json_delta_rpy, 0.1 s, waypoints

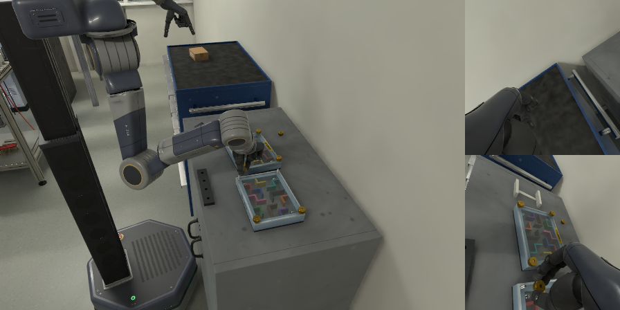R 352 -376 79, 1 0 -100, 72 69 0, 11, tips 14 32 124, 24 57 125, 6 60 125, -10 43 56, -22 41 51. L 402 291 302, 0 0 -100, -99 12 0, 71, tips 15 12 123, 15 -104 124, 6 -44 74, -10 -41 66, -21 -39 60. Base. Camera 17 -979 643, 36 72 -60, 90 -44 0

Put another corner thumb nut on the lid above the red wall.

{"right": {"position": {"x": -10.2, "y": 8.2, "z": -9.0}, "rotation": {"roll": 0.3, "pitch": 0.6, "yaw": 4.4}, "grip": 0.00, "thumb": {"thumb_x": 3.0, "thumb_y": 14.0, "thumb_z": -5.0}, "index": {"index_x": -1.4, "index_y": -6.8, "index_z": -2.9}, "middle": {"middle_x": -0.3, "middle_y": -7.7, "middle_z": -3.2}, "ring": {"ring_x": -0.1, "ring_y": 0.3, "ring_z": -0.2}, "little": {"little_x": 0.4, "little_y": 0.0, "little_z": 0.0}}, "left": {"position": {"x": -0.2, "y": 0.5, "z": 0.0}, "thumb": {"thumb_x": -0.1, "thumb_y": 0.2, "thumb_z": 0.5}, "index": {"index_x": -0.1, "index_y": -1.7, "index_z": 0.1}, "middle": {"middle_x": 0.0, "middle_y": -0.1, "middle_z": 0.4}, "ring": {"ring_x": 0.0, "ring_y": -0.1, "ring_z": 0.0}, "little": {"little_x": -0.3, "little_y": 0.0, "little_z": -0.2}}, "base": {"forward": 0.4, "left": 0.1, "turn_left": 0.0}}
